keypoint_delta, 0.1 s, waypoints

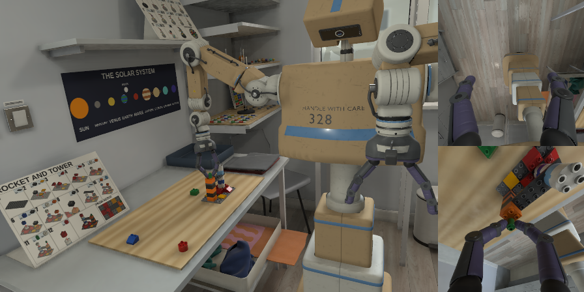R -84 451 1182, 8 98 -18, 95 -2 31, 10, tips 0 -14 146, 0 13 146. L 320 311 556, 0 100 0, -88 0 47, 126, tips 0 75 146, 0 -74 147. Base. Camera 591, -3 27 96, 100 10 0

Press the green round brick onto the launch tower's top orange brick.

R501506501508499500489499494t500509496i500486494 L499500500 B501500500
